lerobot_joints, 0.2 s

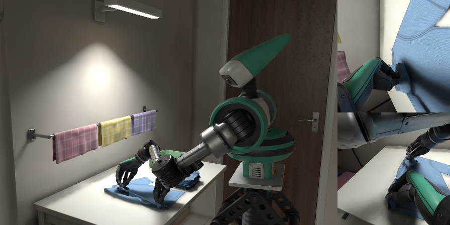R joints 48 21 -89 113 -2 -66 118, 357 154 859, 6 62 -78, 100 -9 1, 0, tips 14 39 124, 22 49 125, 5 49 126, -12 47 122, -28 49 109. L joints 54 16 -66 83 7 -90 20, 561 100 865, 6 66 -75, -93 31 20, 0, tips 15 -38 125, 21 -50 126, 4 -49 125, -12 -47 122, -27 -49 109. Torso joints 294. Base. Camera -149 1234 1414, 39 -91 -15, -92 -40 1
{"right_j1.pos": 47.7, "right_j2.pos": 20.8, "right_j3.pos": -89.2, "right_j4.pos": 113.4, "right_j5.pos": -1.9, "right_j6.pos": -66.5, "right_j7.pos": 118.5, "right_grip.pos": 0, "right_thumb_x.pos": 14.5, "right_thumb_y.pos": 39.5, "right_thumb_z.pos": 124.4, "right_index_x.pos": 21.7, "right_index_y.pos": 48.9, "right_index_z.pos": 125.2, "right_middle_x.pos": 5.0, "right_middle_y.pos": 49.3, "right_middle_z.pos": 126.3, "right_ring_x.pos": -12.5, "right_ring_y.pos": 46.6, "right_ring_z.pos": 122.0, "right_little_x.pos": -27.6, "right_little_y.pos": 48.7, "right_little_z.pos": 109.4, "left_j1.pos": 54.1, "left_j2.pos": 16.4, "left_j3.pos": -66.3, "left_j4.pos": 82.9, "left_j5.pos": 6.6, "left_j6.pos": -90.0, "left_j7.pos": 19.7, "left_grip.pos": 0, "left_thumb_x.pos": 15.1, "left_thumb_y.pos": -38.5, "left_thumb_z.pos": 124.9, "left_index_x.pos": 21.5, "left_index_y.pos": -50.4, "left_index_z.pos": 125.7, "left_middle_x.pos": 4.4, "left_middle_y.pos": -49.2, "left_middle_z.pos": 124.6, "left_ring_x.pos": -12.4, "left_ring_y.pos": -47.2, "left_ring_z.pos": 121.9, "left_little_x.pos": -27.2, "left_little_y.pos": -49.3, "left_little_z.pos": 109.2, "t1.pos": 294.5, "forward.pos": 0.0, "left.pos": 0.0, "turn_left.pos": 0.0}

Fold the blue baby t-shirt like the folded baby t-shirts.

{"right_j1.pos": 48.7, "right_j2.pos": 19.2, "right_j3.pos": -88.8, "right_j4.pos": 113.0, "right_j5.pos": 0.1, "right_j6.pos": -68.9, "right_j7.pos": 116.9, "right_grip.pos": 0, "right_thumb_x.pos": 20.6, "right_thumb_y.pos": 78.0, "right_thumb_z.pos": 102.2, "right_index_x.pos": 18.1, "right_index_y.pos": 26.9, "right_index_z.pos": 113.6, "right_middle_x.pos": 5.0, "right_middle_y.pos": 36.2, "right_middle_z.pos": 119.0, "right_ring_x.pos": -12.5, "right_ring_y.pos": 46.6, "right_ring_z.pos": 122.0, "right_little_x.pos": -27.5, "right_little_y.pos": 48.7, "right_little_z.pos": 109.4, "left_j1.pos": 54.3, "left_j2.pos": 18.7, "left_j3.pos": -64.2, "left_j4.pos": 85.9, "left_j5.pos": 7.8, "left_j6.pos": -90.6, "left_j7.pos": 19.6, "left_grip.pos": 0, "left_thumb_x.pos": 21.0, "left_thumb_y.pos": -79.5, "left_thumb_z.pos": 101.7, "left_index_x.pos": 18.2, "left_index_y.pos": -26.3, "left_index_z.pos": 113.6, "left_middle_x.pos": 5.0, "left_middle_y.pos": -39.6, "left_middle_z.pos": 119.2, "left_ring_x.pos": -12.4, "left_ring_y.pos": -47.2, "left_ring_z.pos": 121.9, "left_little_x.pos": -27.1, "left_little_y.pos": -49.3, "left_little_z.pos": 109.2, "t1.pos": 294.5, "forward.pos": 0.1, "left.pos": 0.1, "turn_left.pos": 0.0}
